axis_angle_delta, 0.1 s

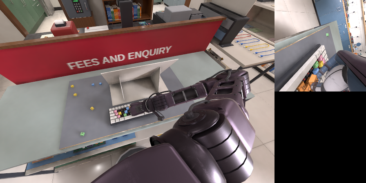R 330 -169 80, 48 -10 -87, 20 98 0, 4, tips 13 27 105, 13 50 106, 6 37 54, -8 35 48, -18 35 44. Base. Head -34 54. Camera 111 -43 625, 49 -32 -81, -55 -83 0

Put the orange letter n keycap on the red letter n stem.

position: 0.3 0.1 -0.6; rotation: 0.01 0.00 -1.00 6.0; gripper: 0.0; thumb: 0.1 0.9 -0.2; index: 0.1 -0.9 -0.3; middle: 0.0 0.0 0.0; ring: 0.0 -0.1 0.0; little: 0.0 0.0 0.0
base: 0.0 0.0 0.0
